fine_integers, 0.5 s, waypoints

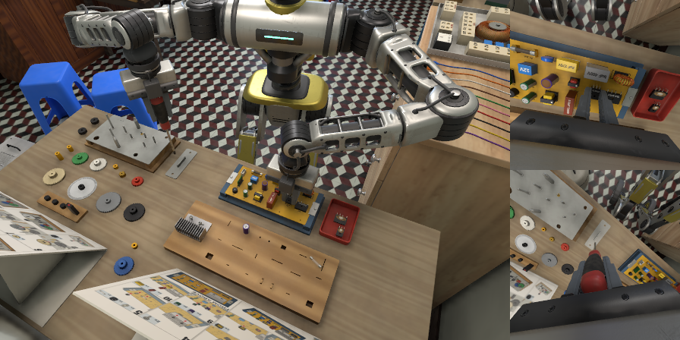R 328 -249 188, 0 0 -100, -61 79 0, 29. L 393 92 26, 0 0 -100, 21 98 0, 15. Base. Camera 838 124 673, -61 -17 -77, -24 97 -2
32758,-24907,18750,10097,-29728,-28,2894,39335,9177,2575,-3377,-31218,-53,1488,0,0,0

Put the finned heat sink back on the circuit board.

32747,-24887,18775,10097,-29728,-27,38,39337,9171,2275,-3375,-31219,-32,0,8,0,1
